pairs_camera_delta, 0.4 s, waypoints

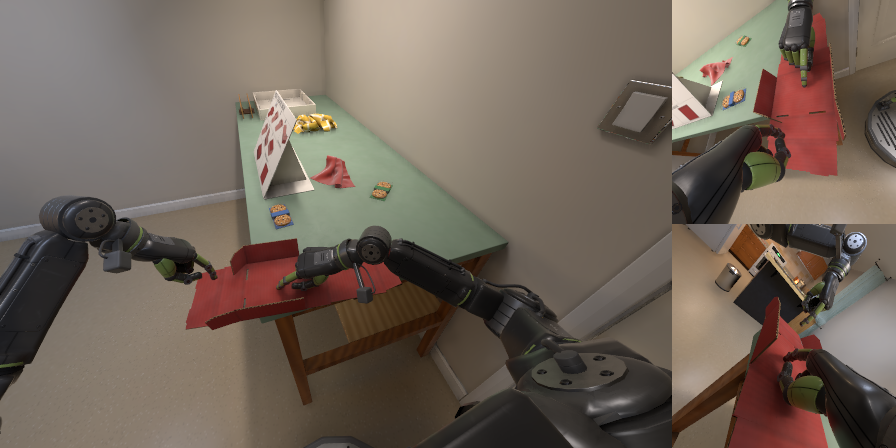R -76 154 612, -28 60 74, -96 -18 -22, 0, tips 33 78 95, 29 112 121, 5 41 64, -10 37 59, -22 37 54. L -337 134 525, -17 85 50, -67 28 -69, 0, tips 32 -78 94, 29 -110 121, 5 -40 64, -9 -37 58, -22 -37 55. Base. Camera 1372, 0 -75 -66

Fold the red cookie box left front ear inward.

R: position x=+37 y=-4 z=+13 rotation rx=+0.0 ry=+0.9 rz=-0.8 thumb thumb_x=+1 thumb_y=+0 thumb_z=+1 index index_x=-1 index_y=-11 index_z=+3 middle middle_x=+0 middle_y=+0 middle_z=+0 ring ring_x=+0 ring_y=+0 ring_z=+0 little little_x=+0 little_y=+0 little_z=+0 | L: position x=+1 y=+0 z=+0 rotation rx=+0.0 ry=-0.1 rz=+0.1 thumb thumb_x=+0 thumb_y=+0 thumb_z=+0 index index_x=+0 index_y=+0 index_z=+0 middle middle_x=+0 middle_y=+0 middle_z=+0 ring ring_x=+0 ring_y=+0 ring_z=+1 little little_x=+1 little_y=+0 little_z=+1 | base forward=+0 left=+0 turn_left=+0.0
